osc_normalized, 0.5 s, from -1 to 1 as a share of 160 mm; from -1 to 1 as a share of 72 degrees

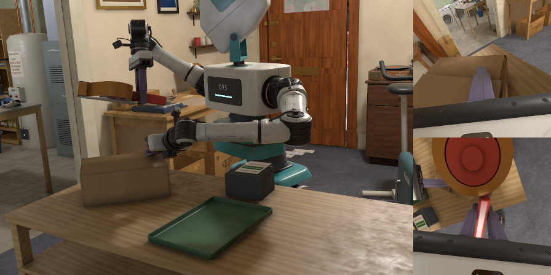R 423 -113 268, 15 22 -96, -13 -96 -24, 22. L 494 46 120, 1 -91 -41, -99 6 -15, 0. Base. Camera 1144 1340 517, -55 -80 -24, -82 57 -6

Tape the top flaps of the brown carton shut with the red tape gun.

[0.726, 0.116, 0.199, 0.356, 0.001, -0.331, 1.00, 0.000, 0.000, 0.000, 0.000, 0.000, 0.000, 1.00, 0.000, 0.000, 0.000]
